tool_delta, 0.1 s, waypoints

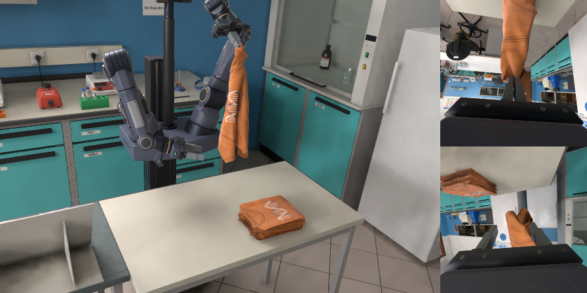R -40 688 1374, 96 25 16, -16 0 99, 70. L 86 263 1449, 44 58 -69, 85 -1 53, 3. Base. Camera 898, 3 43 90, 100 -6 0

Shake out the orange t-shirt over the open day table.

R494496564500500500500 L500500500500500500499 B500500500
